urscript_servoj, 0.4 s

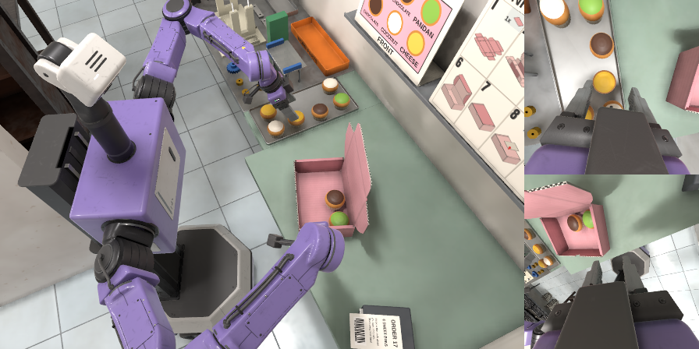R joints 122 60 72 105 -31 -93 70, 493 -194 182, 7 38 -92, 3 -93 -37, 40. L joints 146 79 39 133 -76 -85 82, 460 296 99, 44 2 -90, 6 -100 1, 67. Torso joints 681. Base. Camera 424 -507 1018, -6 52 -85, 100 -2 -8
servoj([2.1341, 1.0387, 1.2590, 1.8270, -0.5374, -1.6248, 1.2175]) # right
rq_move(147) # right
servoj([2.5551, 1.3739, 0.6885, 2.3239, -1.3318, -1.4919, 1.4337]) # left
rq_move(73) # left
set_torso([0.681])
set_base([0.000, 0.000, 0.0000])

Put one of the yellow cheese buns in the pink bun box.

servoj([2.1345, 1.0376, 1.2587, 1.8274, -0.5382, -1.6250, 1.2190]) # right
servoj([2.5430, 1.4036, 0.6686, 2.2961, -1.3616, -1.4923, 1.3979]) # left
set_base([0.000, 0.000, -0.0001])
